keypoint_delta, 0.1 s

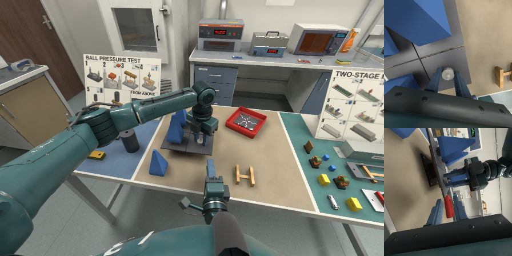R 61 443 299, 0 5 100, 1 -100 5, 26. L 34 443 417, 0 100 0, 77 0 -64, 31. Base. Camera 515, 0 67 74, 100 0 0

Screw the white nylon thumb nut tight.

R509498493 L500492500510501493490501507
